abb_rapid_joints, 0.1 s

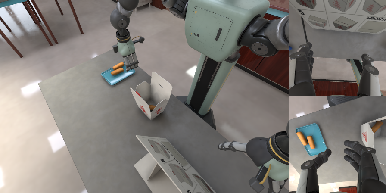R joints 136 29 -126 108 -70 36 81, 493 -179 1036, -5 -3 -100, 16 99 -4, 33, tips 0 -26 145, 23 25 146, 0 25 146, -23 24 147. L joints -24 143 12 94 -61 44 -146, 517 449 1069, 0 0 -100, 0 -100 0, 126, tips 0 76 145, 23 -74 147, 0 -74 147, -23 -74 147. Torso joints 677. Base. Camera 789 358 1531, -36 -50 -79, -78 62 -4
T_ROB_R: MoveAbsJ [136.0,28.8,-126.0,108.3,-70.2,35.8,81.2], vmax, fine, tool0;
T_ROB_R: g_MoveTo 33.4;
T_ROB_R: Set_thumb [0.0,-26.3,144.7];
T_ROB_R: Set_index [23.0,25.1,146.5];
T_ROB_R: Set_middle [0.0,24.8,146.4];
T_ROB_R: Set_ring [-23.0,24.4,146.7];
T_ROB_L: MoveAbsJ [-24.4,142.6,11.7,94.2,-61.0,44.4,-146.2], vmax, fine, tool0;
T_ROB_L: g_MoveTo 126.1;
T_ROB_L: Set_thumb [0.0,75.7,144.9];
T_ROB_L: Set_index [23.0,-74.1,146.5];
T_ROB_L: Set_middle [0.0,-74.1,146.5];
T_ROB_L: Set_ring [-23.0,-74.1,146.5];
Set_torso [677.5];
Set_base [0.0,0.0,0.0];

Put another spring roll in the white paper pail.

T_ROB_R: MoveAbsJ [136.2,31.7,-129.1,109.8,-70.8,32.7,77.7], vmax, fine, tool0;
T_ROB_R: g_MoveTo 33.7;
T_ROB_R: Set_thumb [0.0,-26.1,144.7];
T_ROB_R: Set_index [23.0,24.9,146.4];
T_ROB_R: Set_middle [0.0,24.6,146.3];
T_ROB_R: Set_ring [-23.0,24.9,146.6];
Set_base [0.0,0.1,0.0];
